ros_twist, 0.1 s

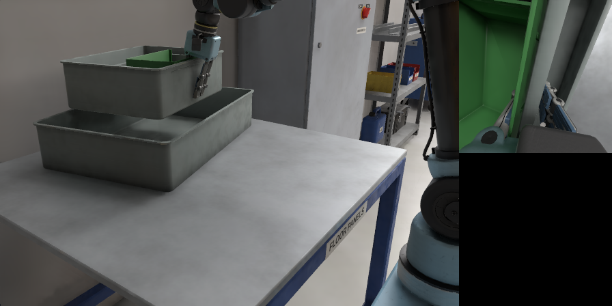R 973 18 190, 22 6 -97, -94 -24 -23, 21. Camera 185 920 448, 55 -75 -36, -81 -59 0

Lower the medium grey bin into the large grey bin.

twist: {linear: {x: 0.002, y: -0.005, z: -0.177}, angular: {x: -0.01, y: 0.04, z: 0.04}}
gripper: {position: 0.000}
